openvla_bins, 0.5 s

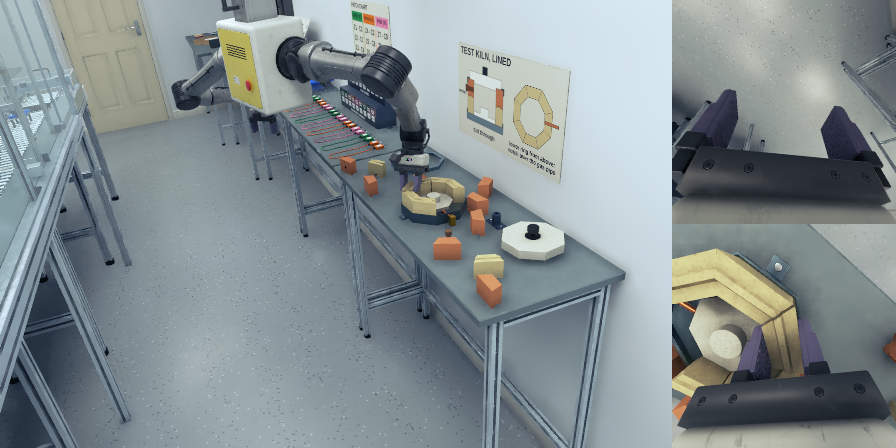R 230 -114 1648, -2 97 22, -89 -12 44, 31. L -328 -432 2447, 11 87 48, 88 13 -46, 94. Base. Camera 1636, -12 -87 -48

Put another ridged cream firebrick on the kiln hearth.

129 133 130 128 128 128 121 128 128 128 128 128 128 255 128 128 128
